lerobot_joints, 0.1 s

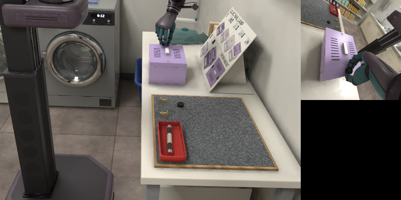R joints -12 88 58 56 -64 101 -172, 496 255 124, 0 0 -100, -58 -81 0, 24, tips 15 27 124, 24 66 125, 7 65 125, -10 40 66, -21 40 59. Torso joints 875. Base. Camera 369 -1260 685, 4 86 -50, 100 -1 5
{"j1.pos": -11.8, "j2.pos": 88.3, "j3.pos": 58.1, "j4.pos": 56.2, "j5.pos": -64.4, "j6.pos": 101.4, "j7.pos": -172.1, "grip.pos": 25, "thumb_x.pos": 15.2, "thumb_y.pos": 26.8, "thumb_z.pos": 124.1, "index_x.pos": 23.8, "index_y.pos": 65.8, "index_z.pos": 125.3, "middle_x.pos": 6.7, "middle_y.pos": 65.4, "middle_z.pos": 124.9, "ring_x.pos": -9.9, "ring_y.pos": 39.9, "ring_z.pos": 65.8, "little_x.pos": -21.1, "little_y.pos": 39.6, "little_z.pos": 59.0, "t1.pos": 875.3, "forward.pos": 0.0, "left.pos": 0.0, "turn_left.pos": 0.0}

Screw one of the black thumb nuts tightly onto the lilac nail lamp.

{"j1.pos": -11.4, "j2.pos": 89.0, "j3.pos": 58.7, "j4.pos": 54.1, "j5.pos": -61.5, "j6.pos": 101.8, "j7.pos": -167.6, "grip.pos": 6, "thumb_x.pos": 15.2, "thumb_y.pos": 27.8, "thumb_z.pos": 124.0, "index_x.pos": 23.8, "index_y.pos": 64.8, "index_z.pos": 125.3, "middle_x.pos": 5.7, "middle_y.pos": 65.4, "middle_z.pos": 124.9, "ring_x.pos": -10.0, "ring_y.pos": 39.8, "ring_z.pos": 65.7, "little_x.pos": -20.9, "little_y.pos": 39.6, "little_z.pos": 59.1, "t1.pos": 875.3, "forward.pos": -0.1, "left.pos": -0.1, "turn_left.pos": 0.0}
